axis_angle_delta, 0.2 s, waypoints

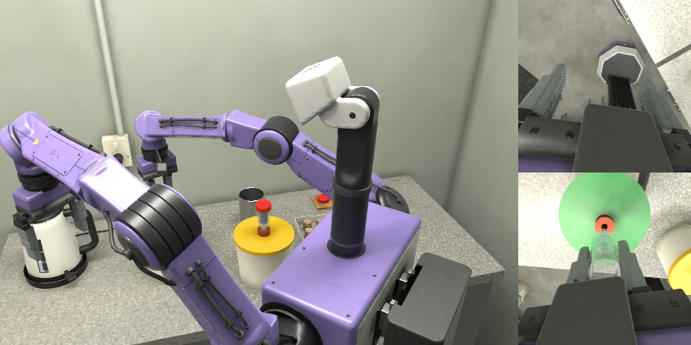R 644 -116 263, 0 0 -100, -42 -91 0, 35. L 525 263 417, 0 0 -100, 0 -100 0, 94. Base. Camera -204 652 977, 48 -72 -50, -83 -55 -2

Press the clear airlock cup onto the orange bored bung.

right position: 0.0 0.0 -0.6; gripper: 2.5
base: 0.0 0.0 0.0
